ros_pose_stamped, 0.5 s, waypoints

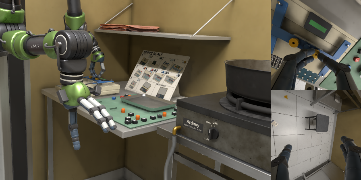R 336 -397 148, 48 -34 -81, 66 -47 58, 126, tips 0 -75 146, 12 74 147, -12 74 147. L 109 681 110, 0 0 -100, 94 -34 0, 7, tips 0 13 144, 12 -11 145, -12 -12 145. Base. Camera 498 -1076 423, -8 97 -21, 99 9 5
right_pose: {position: {x: 0.3357, y: -0.3974, z: 0.1477}, orientation: {x: 0.845, y: 0.438, z: 0.142, w: 0.273}}
right_gripper: {position: 0.1261}
right_thumb: {thumb_x: 0.0000, thumb_y: -0.0749, thumb_z: 0.1456}
right_index: {index_x: 0.0115, index_y: 0.0737, index_z: 0.1467}
right_middle: {middle_x: -0.0115, middle_y: 0.0737, middle_z: 0.1467}
left_pose: {position: {x: 0.1089, y: 0.6814, z: 0.1104}, orientation: {x: -0.818, y: -0.575, z: 0.000, w: 0.003}}
left_gripper: {position: 0.0069}
left_thumb: {thumb_x: 0.0000, thumb_y: 0.0125, thumb_z: 0.1436}
left_index: {index_x: 0.0115, index_y: -0.0109, index_z: 0.1452}
left_middle: {middle_x: -0.0115, middle_y: -0.0121, middle_z: 0.1452}
base: {forward: 0.0000, left: 0.0000, turn_left: 0.000}

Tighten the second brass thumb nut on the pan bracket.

right_pose: {position: {x: 0.3353, y: -0.3974, z: 0.1481}, orientation: {x: 0.845, y: 0.438, z: 0.142, w: 0.273}}
right_thumb: {thumb_x: 0.0000, thumb_y: -0.0748, thumb_z: 0.1456}
right_index: {index_x: 0.0115, index_y: 0.0736, index_z: 0.1468}
right_middle: {middle_x: -0.0115, middle_y: 0.0736, middle_z: 0.1468}
left_pose: {position: {x: 0.1083, y: 0.6808, z: 0.1144}, orientation: {x: -0.840, y: -0.543, z: 0.000, w: 0.000}}
left_gripper: {position: 0.0186}
left_thumb: {thumb_x: 0.0000, thumb_y: 0.0185, thumb_z: 0.1456}
left_index: {index_x: 0.0115, index_y: -0.0179, index_z: 0.1462}
left_middle: {middle_x: -0.0115, middle_y: -0.0171, middle_z: 0.1462}
base: {forward: 0.0000, left: -0.0001, turn_left: 0.000}
